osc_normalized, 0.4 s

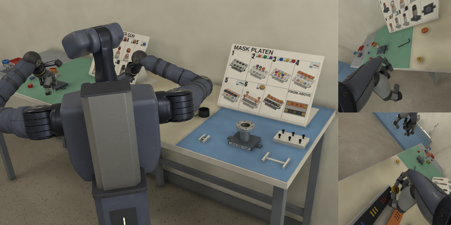R 564 -41 67, 0 1 -100, 43 90 0, 10, tips 17 29 106, 18 63 108, 6 46 63, -10 43 56, -22 42 51. L 600 271 121, 0 0 -100, -99 17 0, 26, tips 16 -18 107, 16 -76 108, 6 -43 74, -10 -40 66, -21 -39 59. Base. Camera -1040 -32 785, 88 -13 -45, -17 -98 -5

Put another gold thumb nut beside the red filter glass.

[0.001, -0.001, -0.022, -0.014, -0.001, 0.014, 1.00, 0.000, 0.000, 0.000, 0.000, 0.000, 0.000, 0.000, 0.000, 0.000, 0.000, 0.000, 0.000, 0.000, 0.000, 0.000, 0.000, 0.000, 0.000, 0.000, 0.000, 0.000, 0.44, 0.000, 0.000, 0.000, 0.000, 0.000, 0.000, 0.000, 0.000, 0.000, 0.000, 0.000, 0.000, 0.000, 0.000, 0.000, 0.000, 0.000, 0.000]
